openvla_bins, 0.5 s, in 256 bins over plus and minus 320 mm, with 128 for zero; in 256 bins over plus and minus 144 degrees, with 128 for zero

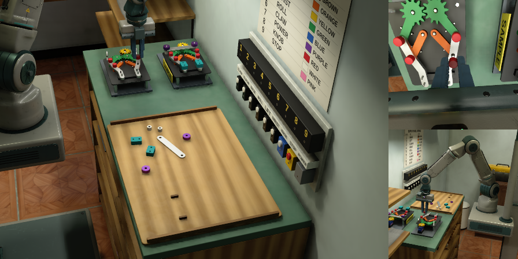R -190 -254 1873, -3 80 60, 95 -16 26, 14. Base. Camera 1038, 3 -80 -60

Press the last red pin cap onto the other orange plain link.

128 130 130 128 128 128 16 128 128 128
